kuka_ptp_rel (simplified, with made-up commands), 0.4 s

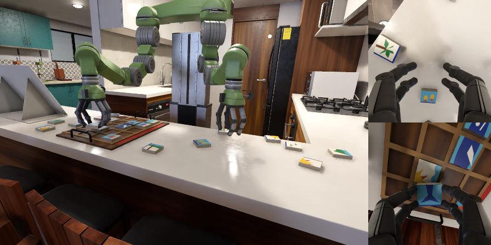R joints -10 21 34 58 124 145 24, 592 -96 1012, 2 4 -100, -34 94 3, 47, tips 18 -32 146, 18 31 146, -18 32 146, -18 -32 146. L joints 31 -30 88 51 126 140 -41, 408 393 1013, 0 -1 -100, 71 70 -1, 53, tips 18 35 146, 18 -34 146, -18 -34 146, -18 35 147. Torso joints 818. Base. Camera 1122 546 1225, -87 -42 -26, -44 90 2

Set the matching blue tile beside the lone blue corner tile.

R: PTP_REL {A1 -2.46, A2 7.92, A3 -9.65, A4 0.54, A5 7.51, A6 -6.76, A7 24.36}
R: GRIP(32.7)
L: PTP_REL {A1 13.29, A2 15.77, A3 -5.24, A4 -13.22, A5 3.47, A6 -5.06, A7 -20.75}
